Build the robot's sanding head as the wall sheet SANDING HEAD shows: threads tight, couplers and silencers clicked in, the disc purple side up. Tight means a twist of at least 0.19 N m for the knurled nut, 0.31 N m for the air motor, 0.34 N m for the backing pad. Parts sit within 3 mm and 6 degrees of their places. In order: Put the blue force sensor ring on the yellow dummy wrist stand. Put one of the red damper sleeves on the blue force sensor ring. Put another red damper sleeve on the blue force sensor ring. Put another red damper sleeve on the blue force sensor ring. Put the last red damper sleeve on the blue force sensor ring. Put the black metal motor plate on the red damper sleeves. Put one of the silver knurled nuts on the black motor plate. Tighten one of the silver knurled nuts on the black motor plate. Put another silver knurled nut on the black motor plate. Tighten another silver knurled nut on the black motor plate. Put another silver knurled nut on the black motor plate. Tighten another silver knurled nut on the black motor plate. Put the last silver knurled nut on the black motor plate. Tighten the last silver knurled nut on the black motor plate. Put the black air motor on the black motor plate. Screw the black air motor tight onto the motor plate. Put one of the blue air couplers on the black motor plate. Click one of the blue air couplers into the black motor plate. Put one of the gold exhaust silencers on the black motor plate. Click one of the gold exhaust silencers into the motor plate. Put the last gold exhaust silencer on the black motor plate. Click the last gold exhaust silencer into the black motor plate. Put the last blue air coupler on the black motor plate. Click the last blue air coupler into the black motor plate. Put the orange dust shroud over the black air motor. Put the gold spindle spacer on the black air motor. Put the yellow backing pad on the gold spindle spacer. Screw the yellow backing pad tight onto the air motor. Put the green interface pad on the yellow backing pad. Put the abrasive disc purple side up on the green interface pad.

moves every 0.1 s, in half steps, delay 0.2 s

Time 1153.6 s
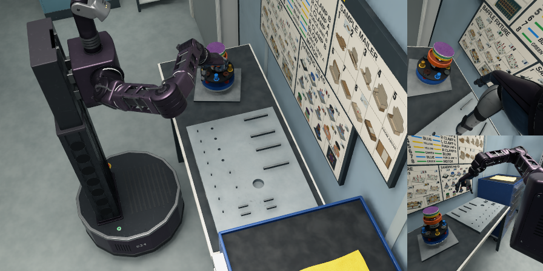C552 R490825579500600500580500560081t512490603i520585606m506589605r492534556l482533550e457773499

hold
hold
hold
hold
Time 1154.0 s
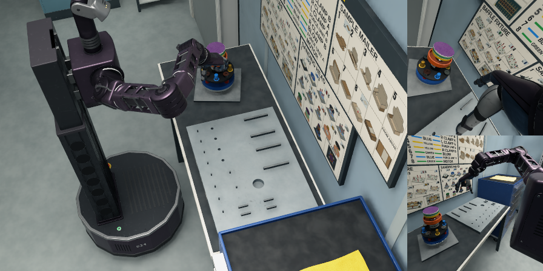C552 R490825579500600500580500560081t512490603i520585606m506589605r492534556l482533550e457773499

done
